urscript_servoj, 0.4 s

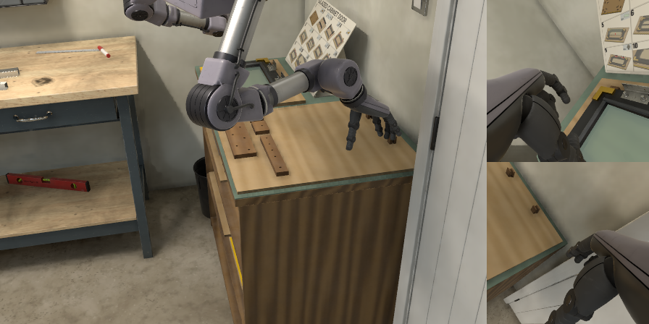R joints -42 14 136 0 -58 8, 257 -318 172, -1 -10 -100, 100 5 -2, 96, tips 15 -12 123, 26 105 124, 5 106 125, -16 106 122, -40 102 103. L joints -23 45 93 -8 -42 75, 395 598 158, 17 15 -97, -73 -64 -23, 30, tips 15 -17 109, 24 -80 115, 5 -43 74, -11 -40 66, -27 -37 59. Torso joints 678. Base. Camera -613 -1240 843, 42 76 -51, 86 -50 -4
servoj([-0.7341, 0.2471, 2.3706, 0.0029, -1.0077, 0.1445]) # right
rq_move(0) # right
set_thumb([0.015, -0.012, 0.123]) # right
set_index([0.026, 0.105, 0.124]) # right
set_middle([0.005, 0.106, 0.125]) # right
set_ring([-0.016, 0.106, 0.122]) # right
set_little([-0.040, 0.102, 0.103]) # right
servoj([-0.3978, 0.7900, 1.6303, -0.1438, -0.7336, 1.3159]) # left
rq_move(176) # left
set_thumb([0.015, -0.017, 0.109]) # left
set_index([0.024, -0.080, 0.115]) # left
set_middle([0.005, -0.043, 0.074]) # left
set_ring([-0.011, -0.040, 0.066]) # left
set_little([-0.027, -0.037, 0.059]) # left
set_torso([0.678])
set_base([0.000, 0.000, 0.0000])

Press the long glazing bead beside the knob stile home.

servoj([-0.7343, 0.2457, 2.3710, 0.0012, -1.0077, 0.1436]) # right
servoj([-0.5259, 0.8474, 1.6399, 0.0413, -0.4829, 1.0609]) # left
rq_move(216) # left
set_thumb([0.015, -0.025, 0.108]) # left
set_index([0.022, -0.067, 0.110]) # left
set_little([-0.027, -0.037, 0.058]) # left
set_base([0.000, 0.000, -0.0001])
